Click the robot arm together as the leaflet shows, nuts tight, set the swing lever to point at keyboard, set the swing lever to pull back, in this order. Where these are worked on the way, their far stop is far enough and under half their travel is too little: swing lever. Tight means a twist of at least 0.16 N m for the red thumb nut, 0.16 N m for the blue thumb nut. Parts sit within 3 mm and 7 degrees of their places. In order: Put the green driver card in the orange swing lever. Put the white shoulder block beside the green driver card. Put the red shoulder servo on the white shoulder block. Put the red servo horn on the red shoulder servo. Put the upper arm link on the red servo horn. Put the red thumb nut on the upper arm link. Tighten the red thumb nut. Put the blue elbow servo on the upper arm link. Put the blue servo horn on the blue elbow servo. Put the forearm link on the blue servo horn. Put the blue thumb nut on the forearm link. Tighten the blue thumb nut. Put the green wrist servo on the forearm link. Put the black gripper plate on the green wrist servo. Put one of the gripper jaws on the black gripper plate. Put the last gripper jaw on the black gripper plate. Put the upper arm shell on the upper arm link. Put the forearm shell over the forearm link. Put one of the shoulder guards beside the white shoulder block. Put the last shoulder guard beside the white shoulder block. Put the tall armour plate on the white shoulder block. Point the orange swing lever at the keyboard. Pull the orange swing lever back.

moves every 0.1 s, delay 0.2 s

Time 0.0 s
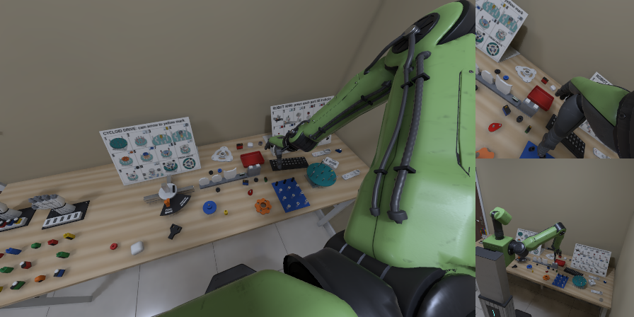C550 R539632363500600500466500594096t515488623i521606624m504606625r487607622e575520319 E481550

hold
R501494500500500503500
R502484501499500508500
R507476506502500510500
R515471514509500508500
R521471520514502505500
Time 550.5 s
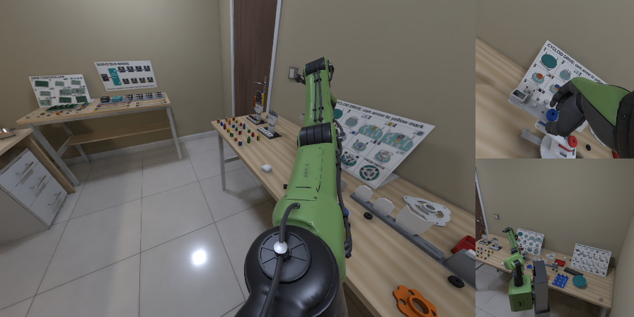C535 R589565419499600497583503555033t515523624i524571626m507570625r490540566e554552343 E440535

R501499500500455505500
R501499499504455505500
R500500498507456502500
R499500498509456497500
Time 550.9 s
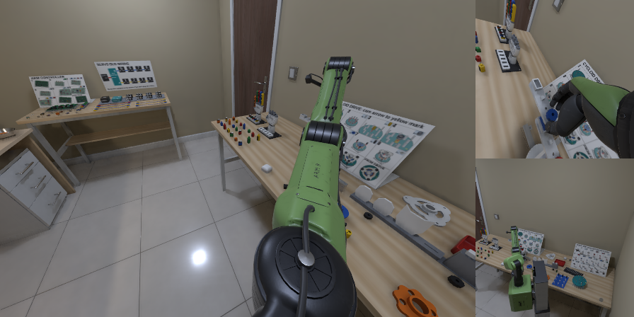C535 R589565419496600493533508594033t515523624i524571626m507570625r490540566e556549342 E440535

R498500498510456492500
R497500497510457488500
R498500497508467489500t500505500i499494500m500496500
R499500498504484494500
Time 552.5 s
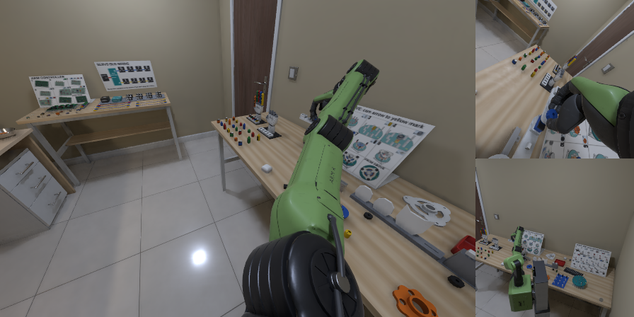C535 R589565419506600508467495594017t515530624i524562626m506563625r490540562e558548341 E440535

R502500501493529507500r500501497
R501500501493529505500t503511497m500496498
R501500501494529502500t503512497i498491497m500495498r500501498
R500500500494529500500t503514496i498490497m500495498r500501498
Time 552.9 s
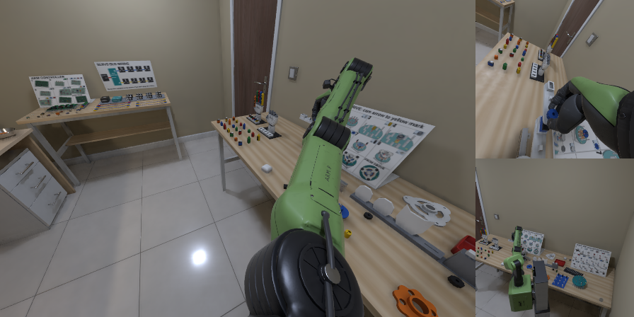C535 R589565419497600497508503600017t514530624i524562626m506562625r490541558e557549342 E440535

R500499500495529498500
R500500500497530496500r500501499
R500500500498530495500r500501499
R499500499500530495500
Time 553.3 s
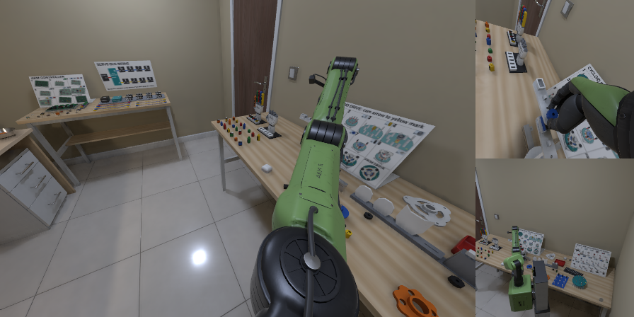C535 R589565419497600492548509587017t514530624i524561626m506562624r490542556e555550342 E440535

R499500498503530497500
R500500498505529498500
R500500497507529499500
R500500497508529499500
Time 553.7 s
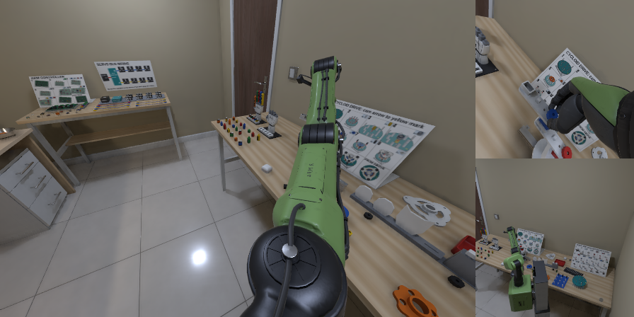C535 R589565419499600496581503559017t514530624i524561626m506562624r490543556e554551343 E440535

R500500497510528500500
R499500497511528501500
R499500497509522501500
R500500499504511500500
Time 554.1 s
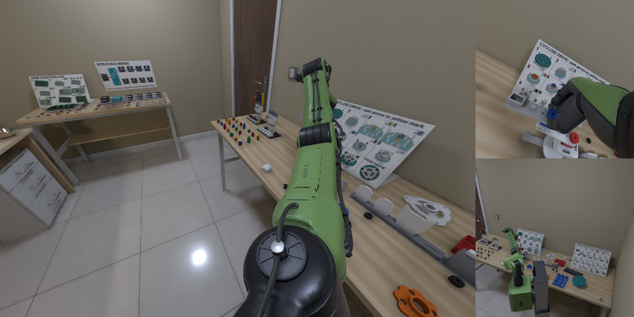C535 R589564419500600510597497522017t514530624i524561626m506562624r490543556e554552343 E440535

R500500500501503500500t502507498i499495498m500498499
Rt499500500i500499500m500499500
Rt500499500i500501500m500502500
Rt500498500i500503500m500503500
Rt500497500i500504500m500504500
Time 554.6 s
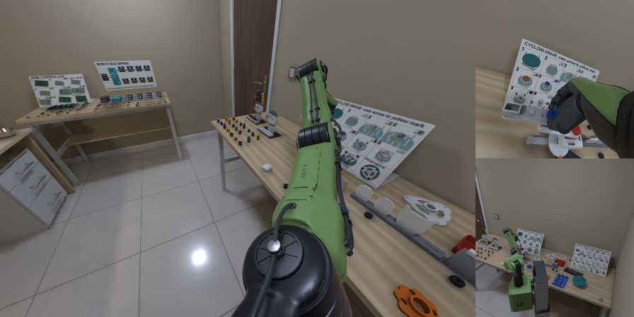C535 R589564419502599514599497512019t514528624i524562626m506562624r490543556e554552343 E440535

Rt500493500i500510500m500506501r500499502
Rt501495500i500507500r500499505
Rt501498500i499504499m500504500r500499506
Rm500502500r500499506
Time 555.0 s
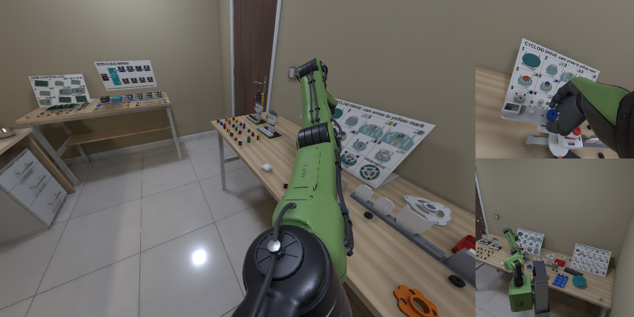C535 R589564419502599514599497512032t514523624i524571626m506569625r490542558e554552343 E440535

Rr500499505
R500499501496491500500
R500499502489475500500r500500502
R501498502486463500500i500499500r500500501
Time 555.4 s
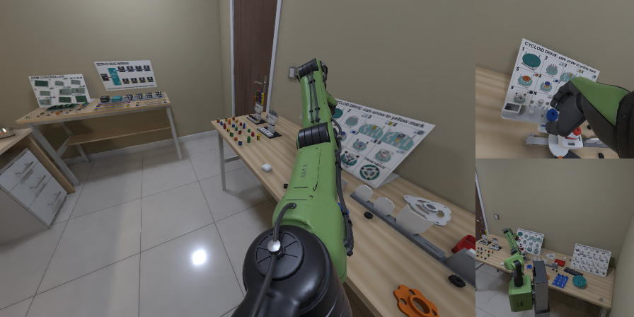C535 R589564419501599512599497517033t515523624i523571625m506571625r490541565e554552343 E440535

R501499502487457500500
R501499502491456502500
R500499501495455504500
R501499500500455505500
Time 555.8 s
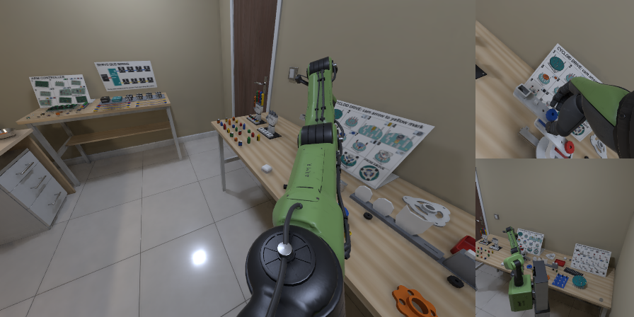C535 R589565419498600494573505568033t515523624i523570625m506571625r490541566e555551343 E440535

R501500499504455505500
R500500498507456502500
R499500498509456497500
R498500498509457492500
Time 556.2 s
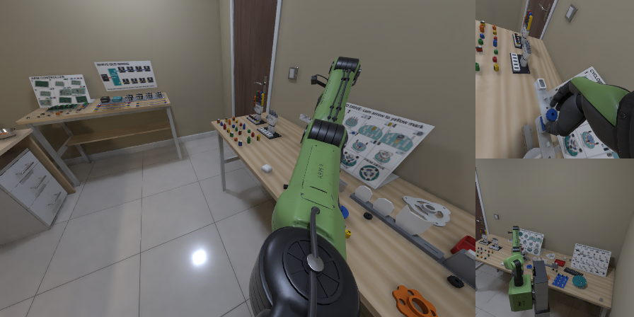C535 R589565419496600495518505598033t515523624i523570625m506571625r490541566e556549342 E440535

R498500497510457488500
R498500497508467489500
R499500498504483494500
hold
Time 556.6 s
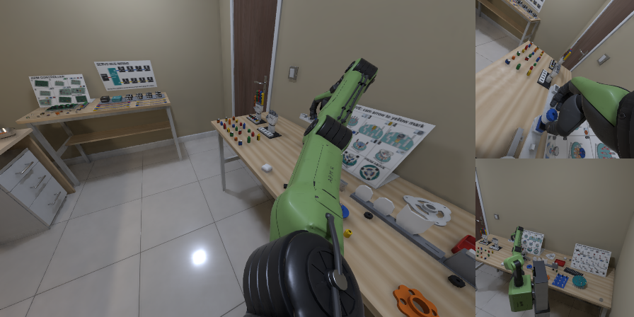C535 R589564419508599510461494592033t515523624i523570625m506571625r490541566e558547341 E440535

R500500500
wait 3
R501500500500500500500t500505500i500496500m500496500
hold
R500500500t500505500i500496500m500496500
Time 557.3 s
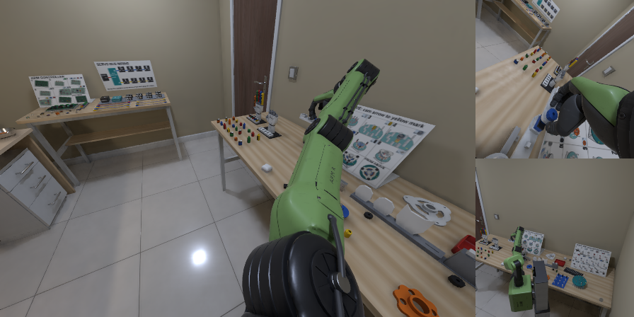C535 R589565419510599511457494590032t515523624i523570625m506570625r490541566e558547341 E440535

Rt500504500i500496500m500496500
Rt500504500i500496500m500496500
Rt500504500i500495500m500496500
Rt500499500i500501500m500495500
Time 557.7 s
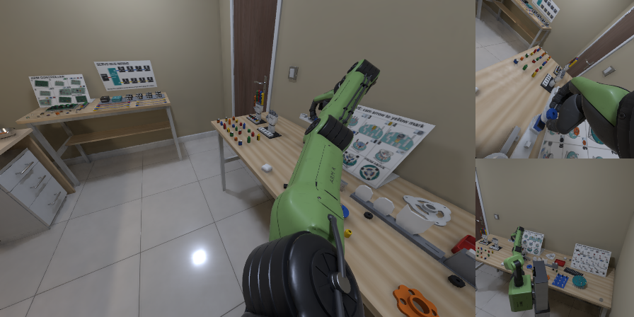C535 R589565419510599511457494590021t515529624i523565625m506565625r490541566e558547341 E440535

Rt501505498i500498499m500499499
Rt501511497i499495498m500497498r500500498
Rr500500497
R500499500498506502500r500500497
R501499501496516506500m500496499r500500497
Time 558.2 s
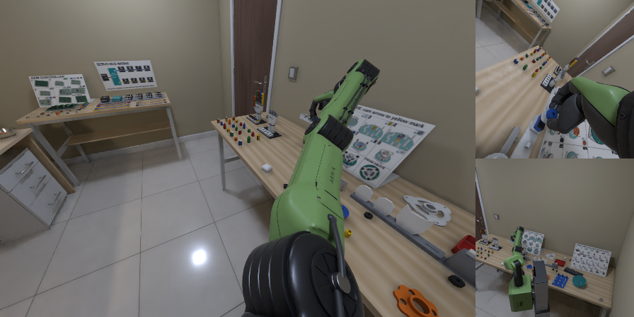C535 R589565419510599511457494590018t515531624i523564625m506563625r490541564e558547341 E440535

R501499502494524509500r500500497
R502499502493528509500t502510498r500500497
R501499501493529507500
R501499501494529505500t502509497r500501497
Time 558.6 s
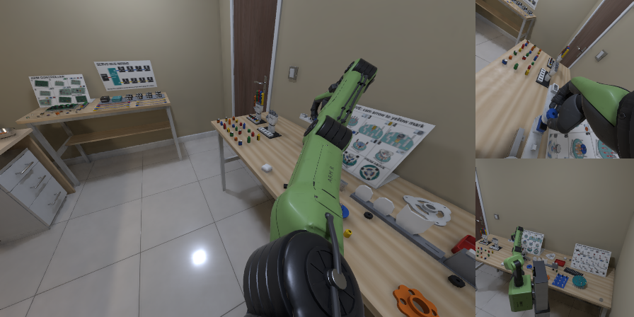C535 R589565419501600502486498599018t514530624i523564625m506563625r490541560e557548341 E440535

R500500501494529503500
R500499501494530500500
R499499501495530498500r500501498
R499499501497529496500
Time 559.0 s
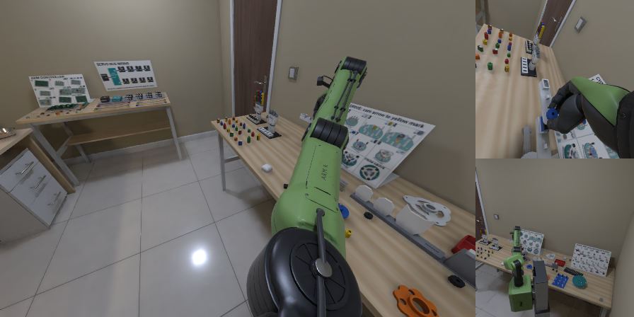C535 R590565419496600494528507596018t514530624i523563625m506562625r490542557e556549342 E440535

R499499500499529496500t503512497r499501499
R499499499500530496500t503514496i500496499m500497498
R499499499503530497500t503516496i500495499m500496498r500501500
R499499499505530497500
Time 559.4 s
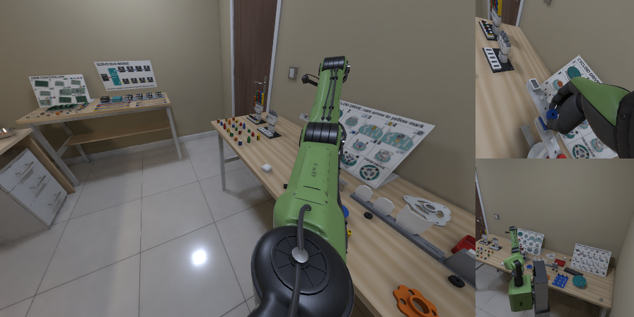C535 R589565419499600493566507575018t514529624i523563625m506562625r489543556e555551343 E440535

R499499498507529499500t504515496i499495499
R500499498508529500500
R500499498510529501500
R499500498511528501500
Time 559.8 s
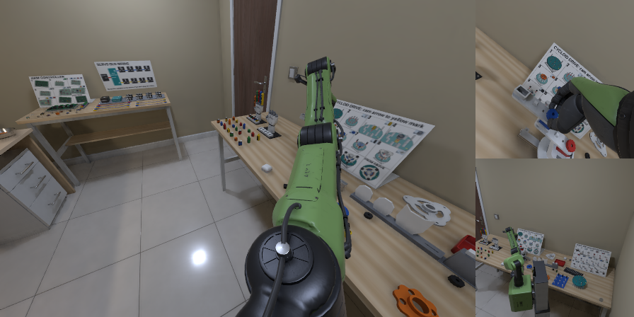C535 R589565419500600502591499542017t513530624i524563625m506562625r490543556e554552343 E440535

R500500498509522501500
R500500499505511500500
Rt503507498i499497499m500497499
Rt500499500i500499500m500499500
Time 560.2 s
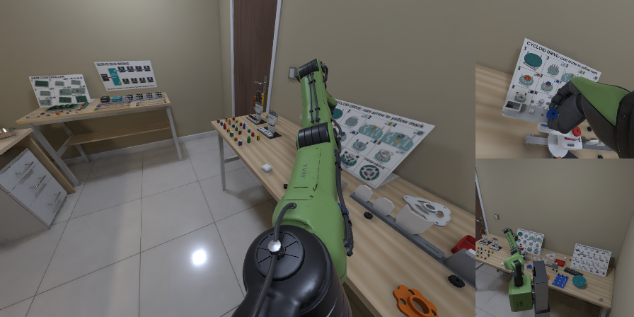C535 R589565419502599514599497512017t513530624i524563625m506562625r490543556e554552343 E440535

Rt500498500i500502500m500502500
Rt500498500i500503500m500503500
Rt500497500i500504500m500504500
Rt501495500i500506500m500506500r500499502
Rr500499505
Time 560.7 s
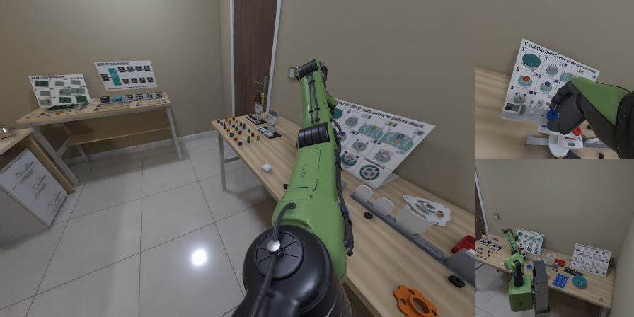C535 R589565419502599514599497512023t513527624i524565625m506565625r490543556e554552343 E440535

Rt502498500r500499505
Rm500501501r500499505
Rr500499505
R500499500496491500500r500499504
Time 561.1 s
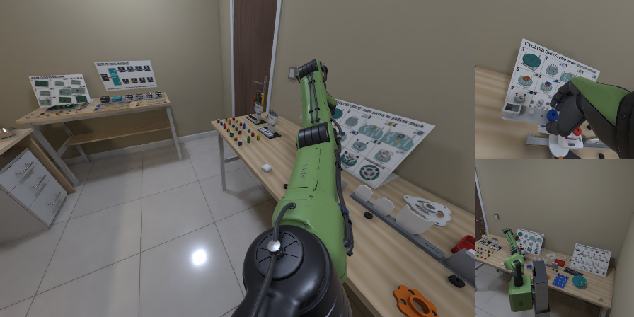C535 R589565419502599514599497512032t514523624i524570625m506570625r490542561e554552343 E440535

R500498502490475500500r500499503
R500498503487463500500
R500499502487458500500
R501499502490456501500
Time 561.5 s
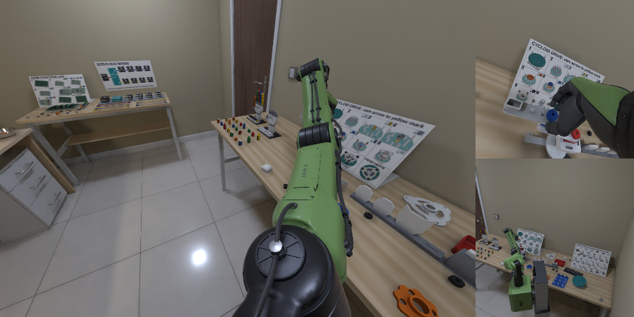C535 R589565419499600505594499535033t515523624i524571625m506570626r490541566e554552343 E440535

R501499501495455504500
R501499500499455505500
R501499499504455505500
R500500499506455502500
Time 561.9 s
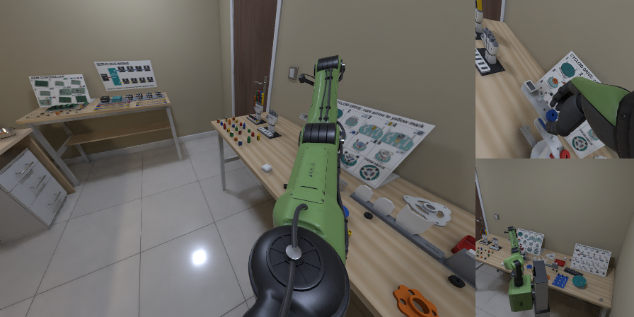C535 R589564419497600493555508583033t515523624i524571625m506570626r490540566e555550342 E440535

R500500498508455497500
R499500498509457492500
R498500497510458488500
R498501498508467489500
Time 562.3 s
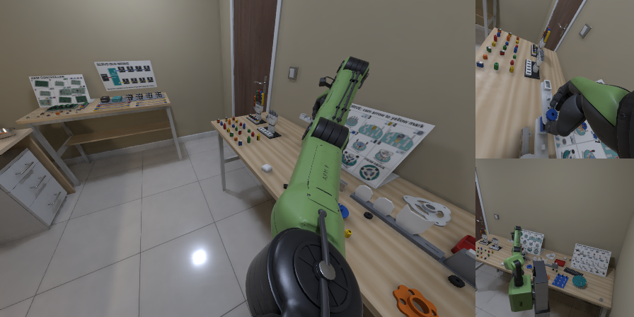C535 R589565419500600501494499600033t515523624i524571625m506570626r490540566e557548341 E440535

R499501498504483494500
hold
hold
R500499500t500504500i500496500m500495500
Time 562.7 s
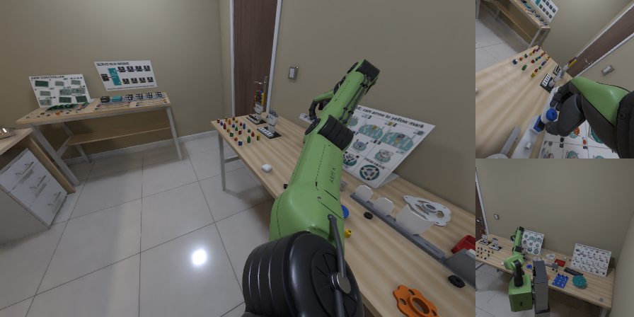C535 R589565419509599512457493590033t515523624i524571625m506570626r490540566e558547341 E440535

Rt500505500i500495500m500494500
Rt500505500i500495500m500494500
Rt500504500i500495500m500494500
Rt500504500i500495500m500494500
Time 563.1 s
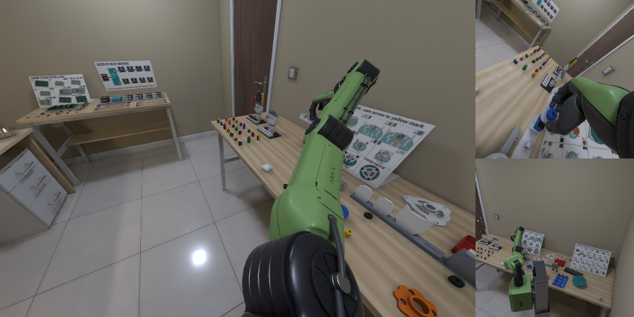C535 R589565419509599512458493590023t515527624i524566625m506565626r490540566e558547341 E440535

Rt500504500i500494500m500499499
Rt500503499i500498499m500497498
Rt501508497i499497498m500495497r500500498
Rt501510497i499496498m500494498r500500497
Rr500500497
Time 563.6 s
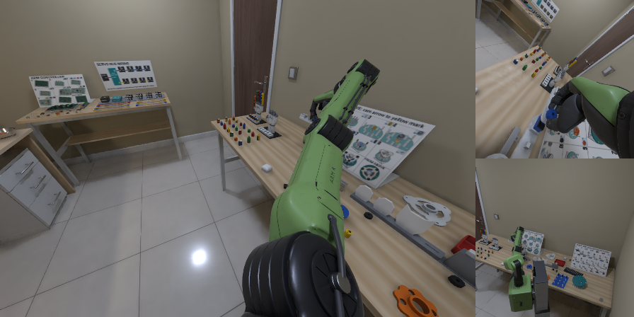C535 R589565419509599512458493590019t515529624i524563626m506562625r490540566e558547341 E440535

R500500500499501501500i499495499r500500497
R500500500497511504500r500500497
R501500501495521507500r500500497
R501500501493527509500
